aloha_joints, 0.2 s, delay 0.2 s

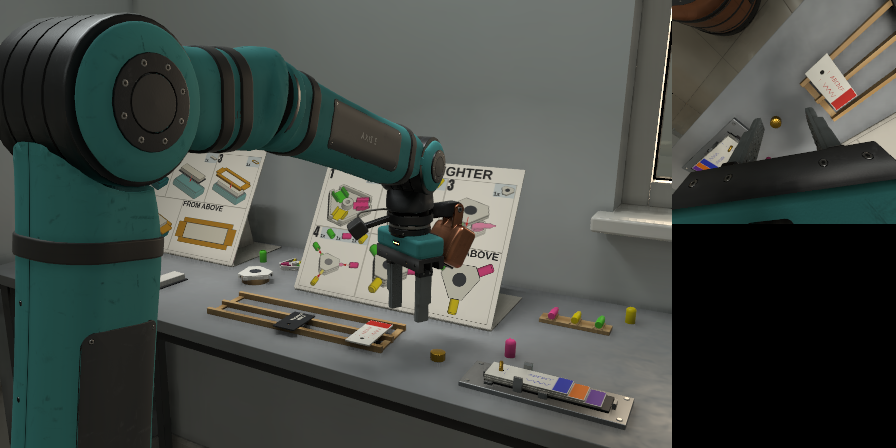R joints -16 3 104 0 73 28, 650 168 88, 0 -1 -100, 21 98 -1, 58. Camera -53 -457 455, 64 73 -24, 75 -66 0
[-0.281, 0.048, 1.821, -0.007, 1.273, 0.493, 0.53]

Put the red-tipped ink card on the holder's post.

[-0.393, 0.057, 1.826, 0.000, 1.253, 0.131, 0.53]
